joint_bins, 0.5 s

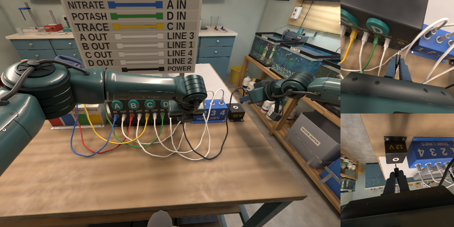R joints 105 63 -116 93 -101 31 20, 620 -341 959, 71 20 -68, -30 95 -3, 11. L joints 97 -2 -104 77 -111 75 -93, 549 -74 929, 50 3 -86, 6 -100 -1, 11. Torso joints 360. Base. Camera 115 -6 1299, 78 -4 -62, -6 -100 0

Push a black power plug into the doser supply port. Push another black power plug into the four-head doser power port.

116 119 130 116 120 112 142 0 120 126 124 117 125 116 115 0 128 128 128 128
